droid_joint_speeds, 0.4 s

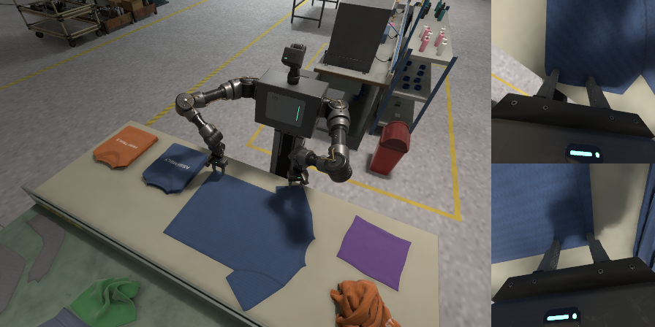R joints 92 39 -124 120 -60 -15 -13, 410 -278 834, 1 0 -100, -1 -100 0, 51. L joints 86 19 -122 137 -69 -27 55, 306 180 834, 0 0 -100, 51 -86 0, 52. Torso joints 760. Base. Camera 1304 328 2016, -63 -30 -72, -44 90 2

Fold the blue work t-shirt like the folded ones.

[0.00, -0.04, 0.01, -0.01, -0.01, 0.02, 0.03, 0.68, 0.00, 0.00, 0.00, 0.00, 0.00, 0.00, 0.00, 0.68, 0.000, 0.000, 0.000, 0.000]
